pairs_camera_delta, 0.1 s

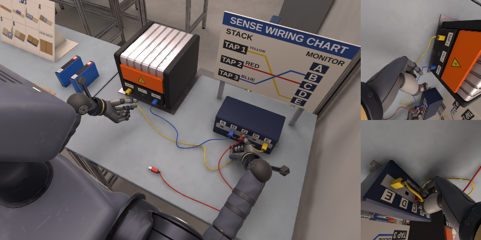R 245 74 918, 6 -76 64, -20 62 76, 3, tips 12 34 123, 16 60 125, 6 44 68, -10 41 61, -21 40 55. L -182 -63 920, 90 -23 37, 24 -43 -87, 14, tips 15 -27 124, 15 -67 125, 6 -44 75, -10 -40 66, -22 -39 59. Base. Camera 1692, 1 -60 -80

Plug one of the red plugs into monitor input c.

R: position x=-1 y=-3 z=+1 rotation rx=+0.2 ry=+0.0 rz=+0.0 grip=+13 thumb thumb_x=+4 thumb_y=-10 thumb_z=+2 index index_x=-1 index_y=+9 index_z=+1 middle middle_x=+0 middle_y=-1 middle_z=+6 ring ring_x=+0 ring_y=-1 ring_z=+5 little little_x=+1 little_y=+0 little_z=+5 | L: position x=+0 y=+0 z=+1 grip=+1 thumb thumb_x=+0 thumb_y=+0 thumb_z=+0 index index_x=+0 index_y=-1 index_z=+0 middle middle_x=+0 middle_y=+0 middle_z=+0 ring ring_x=+0 ring_y=+0 ring_z=-1 little little_x=+1 little_y=+0 little_z=+0 | base forward=+0 left=+0 turn_left=+0.0
